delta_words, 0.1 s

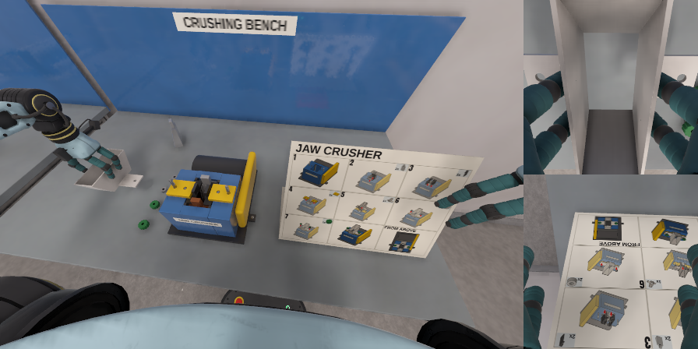R 387 275 123, 0 100 0, -100 0 9, 112, tips 19 -66 131, 19 66 131, -19 66 131, -19 -66 131. L -499 430 347, 0 100 -1, 99 0 -13, 52, tips 18 34 130, 19 -34 131, -19 -34 131, -19 34 131. Camera 546, 0 80 61, 100 0 0

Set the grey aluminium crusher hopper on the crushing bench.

R right 0 tipaway 0t500500500i500500500r500500500 L left 4 down 37 away 1 tipaway 1 close 15t500480495i500532490m500532490r500468490
